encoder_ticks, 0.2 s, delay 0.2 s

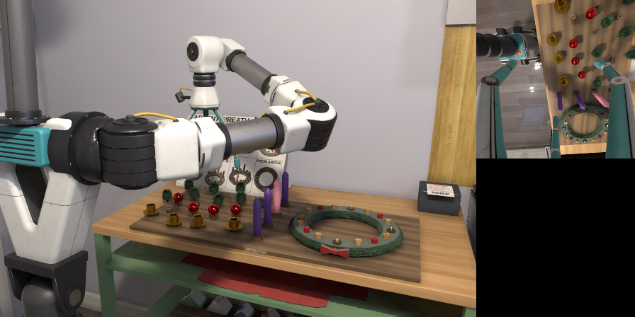R joints 95 43 -65 107 -81 115 -79, 446 -139 1074, 0 0 -100, 82 -57 0, 175, tips 0 -96 200, 83 48 200, -83 48 200. Torso joints 308. Base. Camera -540 -656 1371, 89 38 -25, 39 -92 -1
3129,2537,1311,3261,1122,3351,1147,175,0,-96,200,83,48,200,-83,48,200,308,0,0,2048

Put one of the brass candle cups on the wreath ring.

3244,2538,1280,3248,1192,3359,1161,175,0,-96,200,83,48,200,-83,48,200,264,0,0,2048
